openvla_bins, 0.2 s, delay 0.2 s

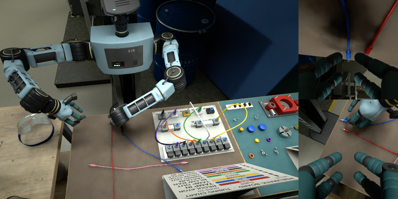R -322 75 803, 32 33 89, 55 69 -46, 18, tips 19 -17 131, 19 17 131, -19 17 132, -19 -17 131. L -171 100 978, -19 10 98, -94 26 -21, 18, tips 19 17 131, 19 -17 131, -19 -17 131, -19 17 131. Base. Camera 1786, 3 -57 -82

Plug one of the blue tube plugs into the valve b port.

128 128 128 128 128 128 42 128 128 128 128 128 128 128 128 128 128 128 128 125 130 143 129 126 123 17 128 128 128 128 128 128 128 128 128 128 128 128 128 128 128
